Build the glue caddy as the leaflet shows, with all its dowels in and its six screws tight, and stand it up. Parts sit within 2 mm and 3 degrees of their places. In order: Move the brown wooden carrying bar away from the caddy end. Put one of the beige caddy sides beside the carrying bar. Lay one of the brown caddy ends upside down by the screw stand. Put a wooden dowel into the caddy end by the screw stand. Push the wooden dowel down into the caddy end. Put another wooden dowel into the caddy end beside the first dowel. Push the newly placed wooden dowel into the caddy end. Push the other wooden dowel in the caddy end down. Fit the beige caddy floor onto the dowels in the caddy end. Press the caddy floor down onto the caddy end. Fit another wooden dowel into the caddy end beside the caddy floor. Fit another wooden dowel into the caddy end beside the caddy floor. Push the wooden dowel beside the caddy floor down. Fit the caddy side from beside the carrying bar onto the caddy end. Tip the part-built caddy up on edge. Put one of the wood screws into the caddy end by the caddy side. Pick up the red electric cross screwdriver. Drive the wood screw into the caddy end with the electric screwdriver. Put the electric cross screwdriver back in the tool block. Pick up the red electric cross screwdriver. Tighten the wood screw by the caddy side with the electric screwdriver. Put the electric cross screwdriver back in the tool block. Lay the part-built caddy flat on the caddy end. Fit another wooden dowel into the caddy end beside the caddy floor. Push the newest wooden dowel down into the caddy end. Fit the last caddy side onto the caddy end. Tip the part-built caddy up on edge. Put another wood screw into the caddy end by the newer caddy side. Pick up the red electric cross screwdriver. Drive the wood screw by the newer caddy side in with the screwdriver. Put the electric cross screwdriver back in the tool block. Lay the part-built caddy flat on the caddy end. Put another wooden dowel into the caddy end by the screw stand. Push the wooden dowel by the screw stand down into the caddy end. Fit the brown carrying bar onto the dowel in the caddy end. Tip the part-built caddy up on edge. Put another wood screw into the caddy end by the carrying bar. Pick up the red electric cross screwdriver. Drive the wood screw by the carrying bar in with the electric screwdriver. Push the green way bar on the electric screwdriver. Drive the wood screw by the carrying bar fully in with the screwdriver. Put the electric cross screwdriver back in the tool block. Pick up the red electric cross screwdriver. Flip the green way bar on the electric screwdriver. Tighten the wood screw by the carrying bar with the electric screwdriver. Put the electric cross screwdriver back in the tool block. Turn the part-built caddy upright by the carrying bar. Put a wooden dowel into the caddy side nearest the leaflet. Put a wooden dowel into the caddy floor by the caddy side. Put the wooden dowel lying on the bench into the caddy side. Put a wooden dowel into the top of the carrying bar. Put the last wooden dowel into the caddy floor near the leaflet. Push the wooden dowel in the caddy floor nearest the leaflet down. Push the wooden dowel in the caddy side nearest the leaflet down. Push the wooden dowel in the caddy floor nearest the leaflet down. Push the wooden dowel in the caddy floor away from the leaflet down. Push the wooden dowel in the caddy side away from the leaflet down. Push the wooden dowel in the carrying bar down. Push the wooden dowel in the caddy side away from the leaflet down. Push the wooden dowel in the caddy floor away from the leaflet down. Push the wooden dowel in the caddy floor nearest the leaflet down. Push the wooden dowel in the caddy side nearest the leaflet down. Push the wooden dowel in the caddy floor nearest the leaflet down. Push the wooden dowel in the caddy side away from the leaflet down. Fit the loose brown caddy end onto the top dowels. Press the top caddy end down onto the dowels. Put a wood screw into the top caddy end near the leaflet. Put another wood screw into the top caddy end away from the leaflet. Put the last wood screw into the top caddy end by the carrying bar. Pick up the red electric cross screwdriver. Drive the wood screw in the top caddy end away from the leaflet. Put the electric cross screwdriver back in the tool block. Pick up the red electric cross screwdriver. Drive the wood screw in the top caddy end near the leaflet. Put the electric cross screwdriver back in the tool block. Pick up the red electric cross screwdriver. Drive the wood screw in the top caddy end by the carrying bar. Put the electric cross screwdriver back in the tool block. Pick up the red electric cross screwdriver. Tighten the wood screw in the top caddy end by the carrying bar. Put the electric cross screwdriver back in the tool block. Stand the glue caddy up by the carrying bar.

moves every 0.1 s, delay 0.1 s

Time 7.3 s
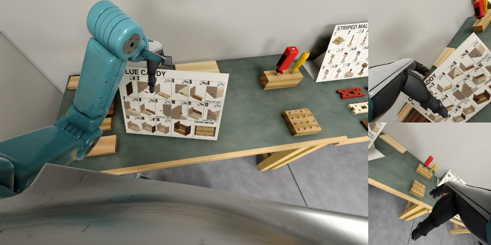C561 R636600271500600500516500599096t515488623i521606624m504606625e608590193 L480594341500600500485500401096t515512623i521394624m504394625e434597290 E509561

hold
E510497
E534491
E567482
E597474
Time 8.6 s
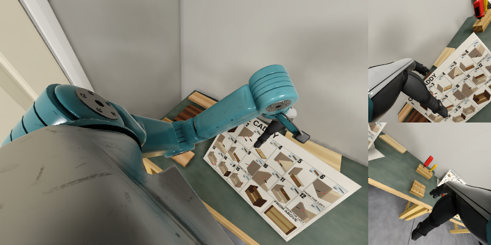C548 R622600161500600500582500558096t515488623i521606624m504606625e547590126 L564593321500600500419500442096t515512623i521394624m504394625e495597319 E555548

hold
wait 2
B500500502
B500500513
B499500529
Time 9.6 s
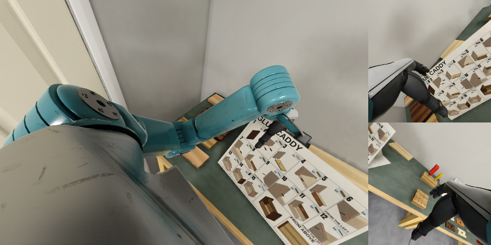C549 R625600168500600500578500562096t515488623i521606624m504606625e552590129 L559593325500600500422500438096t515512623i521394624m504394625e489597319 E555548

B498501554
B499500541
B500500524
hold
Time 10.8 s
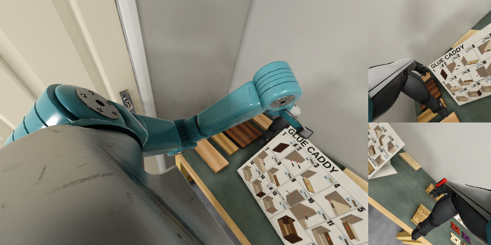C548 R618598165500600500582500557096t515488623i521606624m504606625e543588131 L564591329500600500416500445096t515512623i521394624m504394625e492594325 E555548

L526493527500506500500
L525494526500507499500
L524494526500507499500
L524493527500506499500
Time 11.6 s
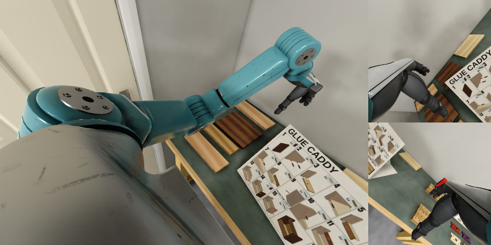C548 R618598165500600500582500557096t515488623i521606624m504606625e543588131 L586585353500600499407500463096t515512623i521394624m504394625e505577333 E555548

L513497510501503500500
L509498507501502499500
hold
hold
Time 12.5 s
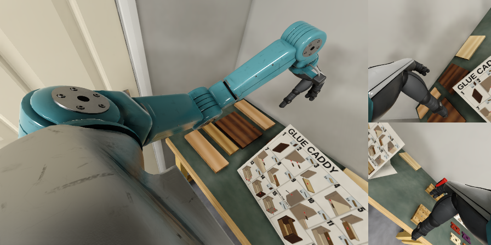C548 R618598165500600500582500557096t515488623i521606624m504606625e543588131 L590584356500600500406500466096t515512623i521394624m504394625e507573334 E555548

E457505
E423509
E393513
E372515
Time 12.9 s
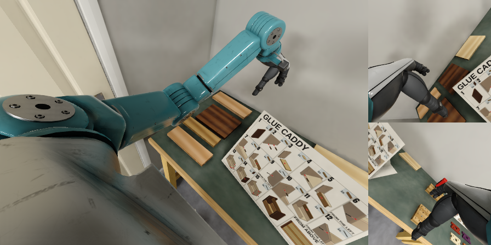C550 R632600181500600500571500570096t515488623i521606624m504606625e563590135 L573586365500600500413500451096t515512623i521394624m504394625e495575330 E543549

E363516
E367515
E384514
E412510
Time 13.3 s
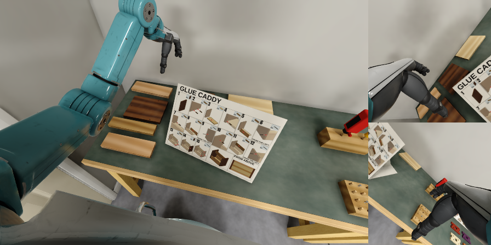C553 R636598261500600500523500597096t515488623i521606624m504606625e602588185 L488584385500600500452500412096t515512623i521394624m504394625e441573314 E505554

E448506
hold
hold
hold
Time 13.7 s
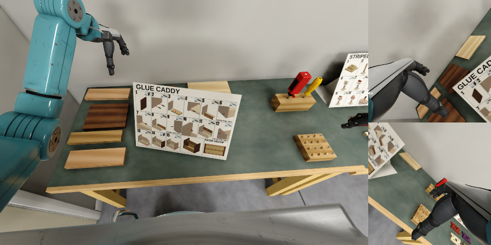C555 R623596299500600500493500600096t515488623i521606624m504606625e614586217 L445582372500600500481500402096t515512623i521394624m504394625e422571290 E495555

hold
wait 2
L493501495500499500500t500499500
L484501489500497500500t500498501i500502501m500503500
L474502483500496500500t500490502i500507502m500505500
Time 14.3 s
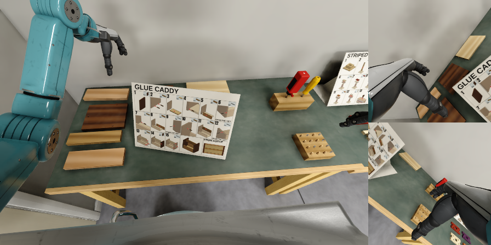C555 R623596300500600500492500600096t515488623i521606624m504606625e614586218 L442583371500600500483500401096t515511623i521394624m504394625e419573288 E495555

L468502479500495500500t500497501i500502501m500502500
L466502477499494500500i500501500m500502500
L468501476499494500500t499500500i500502500m500503500
L471503474500495500500t500495501i500503501m500502500
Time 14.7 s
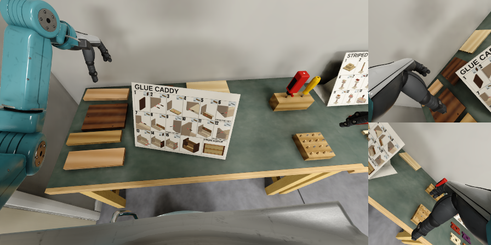C555 R623596300500600500492500600096t515488623i521606624m504606625e614586218 L428583362500600500491500400094t515507624i521398625m504398625e410578280 E495555

L473506472500495500500t500485502i500509502m500504500
L475506468499495500500t500498500i500503500m500504500
L476506465499495500500t500492501i500506501m500505500
L477506464499494500500t500506498i500495498m500502500
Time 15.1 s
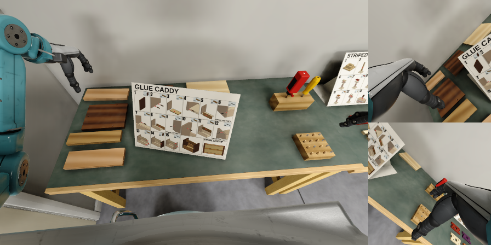C555 R623596300500600500492500600096t515488623i521606624m504606625e614586218 L418585351500600500497500400079t515498626i521406627m504402625e404582272 E495555

L477506465499495500500t500502499i500500499m500504500
L480506469499496500500t500502499
L485505475499497500500t500498499i500503499m500504500
L489503483500497500500t500496500i500502500m500502500
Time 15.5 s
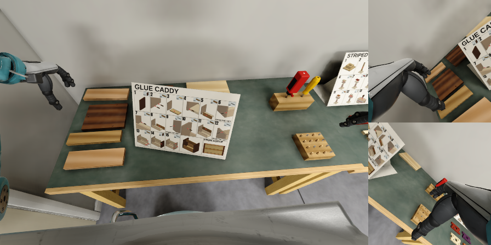C555 R623596300500600500492500600096t515488623i521606624m504606625e614586218 L408588334500600500505500400079t515500625i521405626m504407625e396587257 E495555

L493502489t501484501i500510501m500507500
L496501494t500499500i500502500m500501500
Lt500503499m500499500
hold
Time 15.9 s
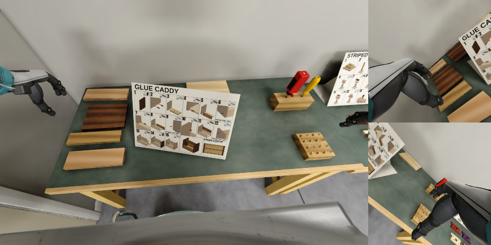C555 R623596300500600500492500600096t515488623i521606624m504606625e614586218 L405588330500600500507500400067t516493625i521411626m504411625e395588254 E495555

Li500498500
Lm500499500 B501501500
B509505499
B521512498
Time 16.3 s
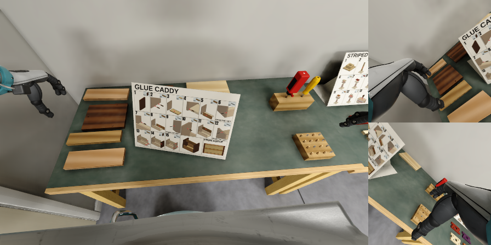C555 R623596300500600500492500600096t515488623i521606624m504606625e613586219 L405588330500600500507500400074t515498624i521408626m504409625e394588255 E495555

B532518498
B536520498
B530517498
B517509499
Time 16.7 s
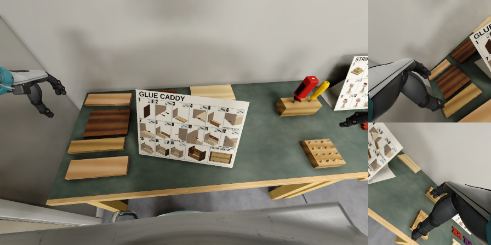C555 R618598306500600500493500600096t515488623i521606624m504606625e609588224 L401591337500600500507500400075t515498624i521408626m504408625e390590262 E495555

hold
hold
hold
hold
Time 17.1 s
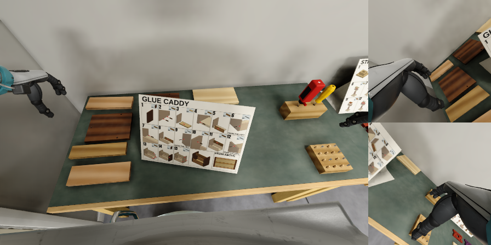C555 R620597300500600500492500600096t515488623i521606624m504606625e611586219 L402589331500600500507500400075t515498624i521408626m504408625e391588254 E495555

hold
hold
hold
hold
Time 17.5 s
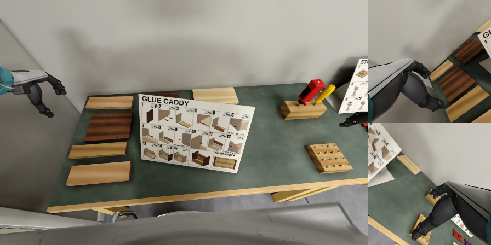C555 R620597301500600500492500600096t515488623i521606624m504606625e611586219 L402589331500600500507500400075t515498624i521408626m504408625e392588254 E495555

hold
R500502500 L500502500
R500506500e500505499 L500506500e497505499
R500513500e501511500 L500513500e495510499
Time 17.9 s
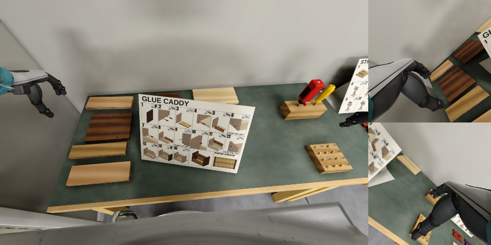C555 R620597301500600500492500600096t515488623i521606624m504606625e611587218 L402589331500600500507500400075t515498624i521408626m504408625e391589254 E495555

R500518501e501517500 L500519500e494516499
R500523501e499520499 L500523501e495519498
R500526500e497521498 L500526501e496521497
R500525499e497521498 L500525500e496521497
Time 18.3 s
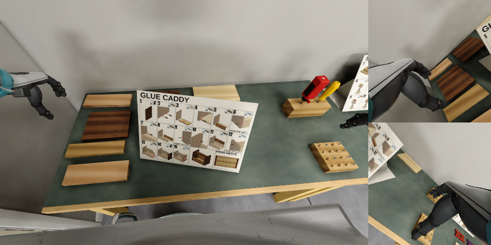C555 R623601303500600500491500600096t515488623i521606624m504606625e615590220 L405593332500600500508500400075t515498624i521408626m504408625e393592254 E495555

R500522500e499520500 L500523500e496520499
R500521500e500520501 L500521500e496520501
R500522500e499521501 L500522500e496521500
R500523500499500500500e499521501 L500522500e496521501
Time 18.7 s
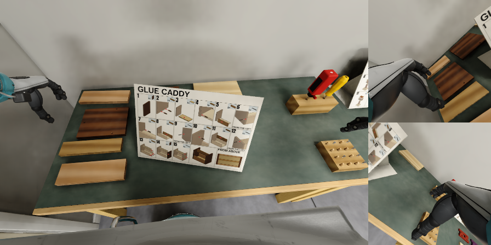C555 R622601299500600500491500600096t515488623i521606624m504606625e613590216 L404594328500600500508500400075t515498624i521408626m504408625e390591249 E495555

R500522500e499520501 L500522500e496520501
R500521500e499520500 L500521500499500500500e496520501
R500521500e498520499 L500522500e496520501
R500520500e498520500 L500520500e496519501
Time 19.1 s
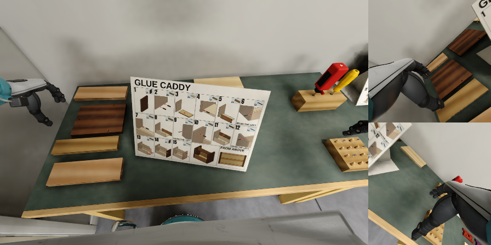C555 R622604300500600499492501600096t515488623i521606624m504606625e612590216 L405596331500600500507500400075t515498624i521408626m504408625e389592252 E495555

R500520500e498520500 L500519500e496519500
R500520500e498519500 L500520500e495518499
R500519500e498518499 L500520500e495518499
R500517500e499517499 L500517500e494516500
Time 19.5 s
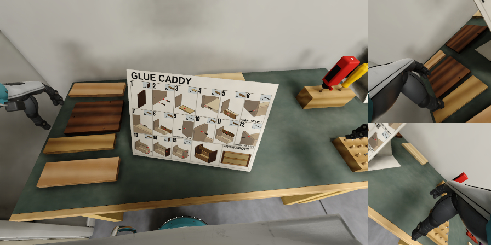C554 R623599296500600499491501600096t515488623i521606624m504606625e613585213 L405591323500600499509499400075t515498624i521408626m504408625e388586245 E495555

R500514500501500500500e500516500 L500513499501500500500e493514501
R500508500e501511500 L500507499e493508501
Le495501500
hold
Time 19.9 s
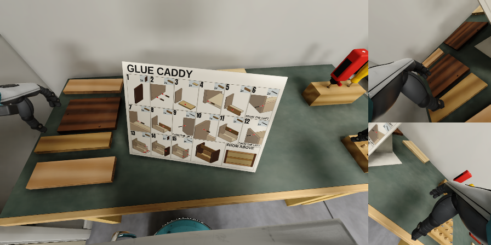C555 R623598289500600500491500600096t515488623i521606624m504606625e613585206 L406590318500600500508500400075t515498624i521408626m504408625e385585240 E495555

hold
hold
R500501500
L500504500i500501500m500501500
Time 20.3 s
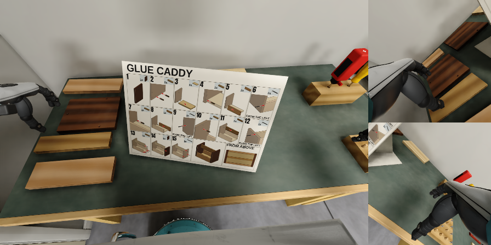C555 R623597289500600500491500600096t515488623i521606624m504606625e613584206 L406589318500600500508500400075t515498624i521408626m504408625e385584240 E495555

L499512500
L499523500t500498500i500499500
L497533499i500502500m500501500
L497538498i500499500
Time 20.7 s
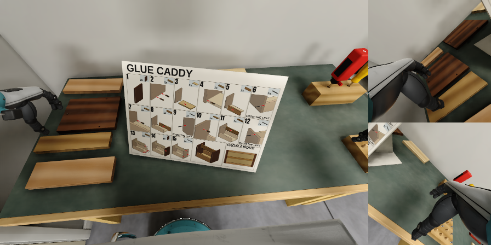C555 R623597289500600500491500600096t515488623i521606624m504606625e613584206 L405596318500600500508500400073t515497624i521408626m504409625e387587235 E495555

L498541496500499500500t500492501i500504500m500503500
L498538496t500498500i500501500m500502500
L498530496t500496500i500502500
L498522497t500491500i500505500m500504500
